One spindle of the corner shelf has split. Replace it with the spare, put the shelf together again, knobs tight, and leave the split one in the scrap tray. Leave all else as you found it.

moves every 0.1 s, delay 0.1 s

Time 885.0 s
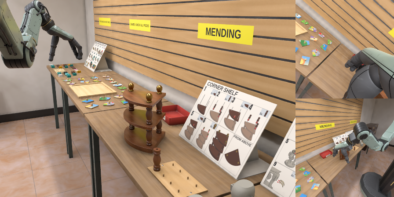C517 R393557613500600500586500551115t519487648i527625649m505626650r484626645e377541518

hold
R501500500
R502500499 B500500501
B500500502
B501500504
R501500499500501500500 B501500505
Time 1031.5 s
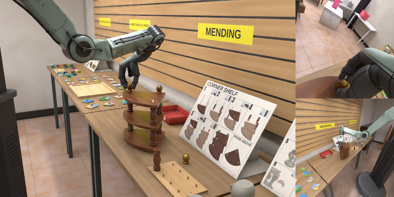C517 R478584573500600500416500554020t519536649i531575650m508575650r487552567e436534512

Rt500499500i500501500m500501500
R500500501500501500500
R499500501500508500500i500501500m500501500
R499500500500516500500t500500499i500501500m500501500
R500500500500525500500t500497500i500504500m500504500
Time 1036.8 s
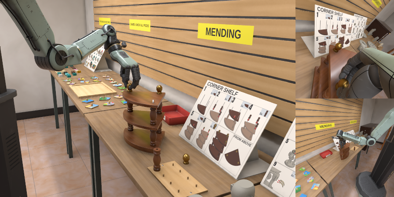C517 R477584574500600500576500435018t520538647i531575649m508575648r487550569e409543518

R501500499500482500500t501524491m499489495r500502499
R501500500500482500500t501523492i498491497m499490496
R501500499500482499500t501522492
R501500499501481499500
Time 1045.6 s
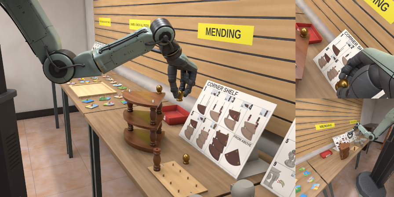C517 R530576507500600501572500569018t520538648i531575649m508575649r487552568e430545478

R524522471499513499500
R519529475499510499500
R513536482499507499500
R507541490
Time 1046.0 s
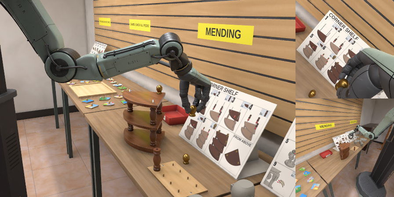C517 R540588495499600501583500555018t520538648i531575649m508575649r487552568e433543475

R503543497
R501543500500500499500
R500543501
R501544500
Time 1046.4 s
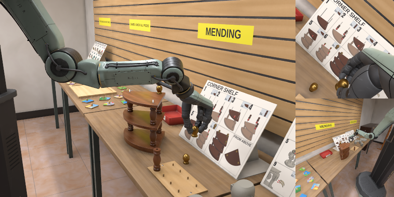C517 R542607493499600501585500553018t520538648i531575649m508575649r487552568e434543475

R503544500
R502540499
R501535499
R500532500
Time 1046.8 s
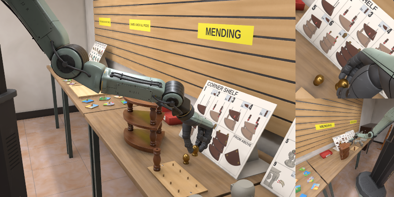C517 R543626492499600500584500553018t520538648i531575649m508575649r487552568e439540474

R500527501
R500521501
R500514500
R499509500
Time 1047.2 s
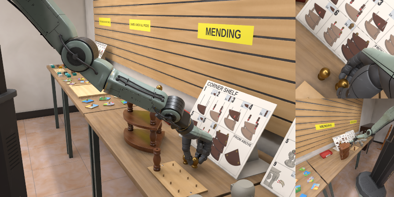C517 R543637492500600500584500554018t520538648i531575649m508575649r487552568e447534474

R499506501
R500503501
R500502500
hold
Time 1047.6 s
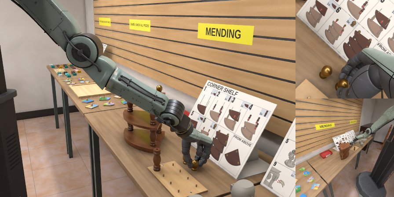C517 R543639492500600500584499554018t520538648i531575649m508575649r487552568e451531474

hold
Rt501518495i498492498m500491497
Rt500507498i499497499m500496499
Rt500499500i500501500m500501500
hold
Ri500501500
Rt500499500m500501500
Rt500498500i500502500m500502500
Rt500493500i500507500m500507500r500499502
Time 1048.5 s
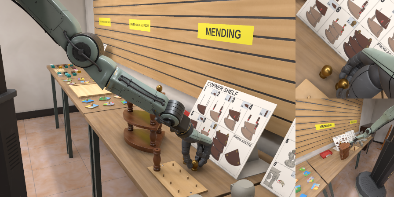C517 R543639492500600500584499554023t520536648i531577649m508577649r487552568e451531474

Rt500489500i500512500m500512500r500498506
Rt500489500r500499506
Ri500506501r500499507
Rm500502501r500499506
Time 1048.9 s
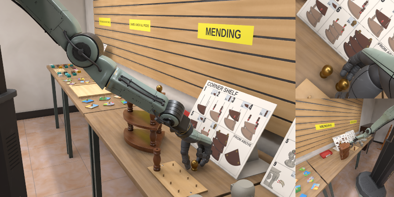C517 R543639492500600500584500554044t519526648i531588649m508588649r487550573e451531474

Rt500499501r500498505
hold
hold
R500492500
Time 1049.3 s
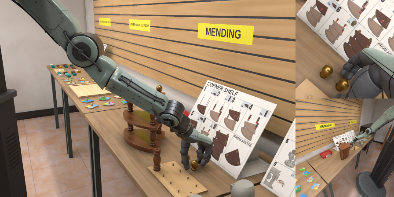C517 R543639492500600500584500554049t519522649i531590650m508590650r487548579e451531474

R500485500
R499479500
R499473500
R499471500
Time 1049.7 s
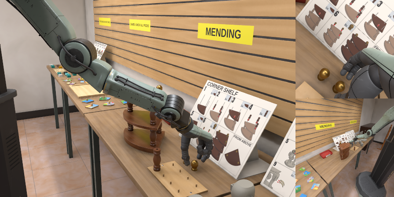C517 R543633492500600500584499554049t519523649i531590650m508590650r487548579e444536474

R500467500
R500461500
R500456500
R500455500
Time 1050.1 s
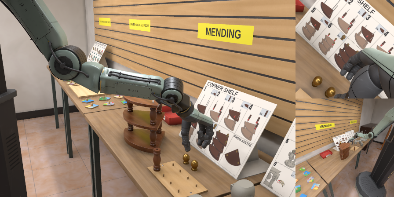C517 R543618492501600500584499554049t519523649i531590650m508590650r487548579e436542474

R501455500
R501455501
R501454502
R499455504
